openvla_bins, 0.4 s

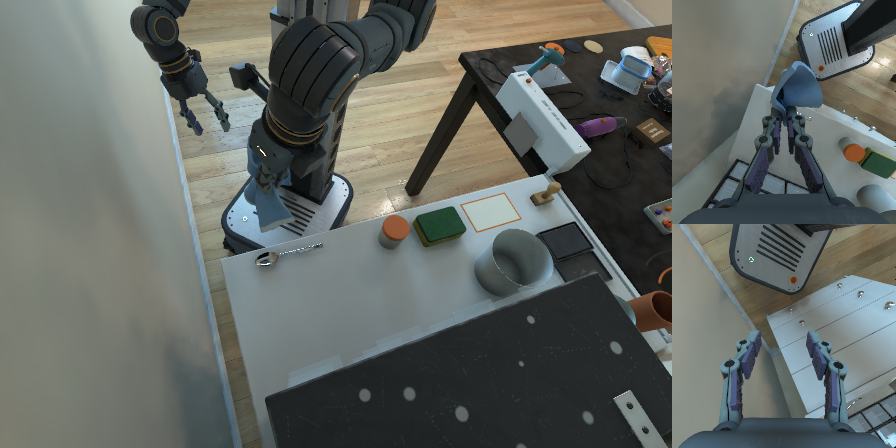R -299 -235 845, 19 60 77, 98 -8 -18, 60. L -96 -64 518, -34 33 88, 69 -55 47, 6. Camera 1450, 13 -47 -87

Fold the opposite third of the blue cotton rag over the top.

141 119 113 101 127 98 145 120 108 141 142 119 136 17
